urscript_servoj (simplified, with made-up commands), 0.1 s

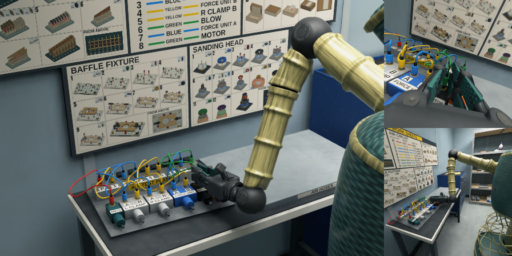R joints 114 7 27 120 5 93 153, 779 -46 90, 100 1 -4, 1 -100 0, 12. Torso joints 534. Base. Camera -415 922 931, 72 -57 -41, -63 -78 -2
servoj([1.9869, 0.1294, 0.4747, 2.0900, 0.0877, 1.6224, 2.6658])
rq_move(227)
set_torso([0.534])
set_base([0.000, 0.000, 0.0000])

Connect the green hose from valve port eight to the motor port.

servoj([1.9734, 0.1221, 0.4675, 2.0784, 0.0892, 1.6153, 2.6728])
rq_move(254)
set_torso([0.533])
set_base([0.000, 0.000, 0.0003])
